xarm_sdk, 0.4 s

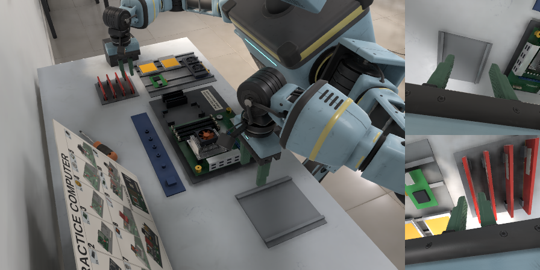R 488 -395 65, 0 0 -100, 100 0 0, 20. L 361 302 170, 0 0 -100, 1 -100 0, 60. Base. Camera 659 735 732, -29 -69 -66, -92 40 -2
right.set_servo_cartesian([487.9, -395.4, 64.9, 179.9, -0.1, 90.0])
right.set_gripper_position(154)
left.set_servo_cartesian([360.8, 302.2, 170.5, 179.7, 0.2, 0.5])
left.set_gripper_position(463)
base.move(0.0, 0.0, 0.0)

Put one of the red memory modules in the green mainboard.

right.set_servo_cartesian([487.7, -394.9, 57.9, 179.9, -0.1, 90.0])
right.set_gripper_position(177)
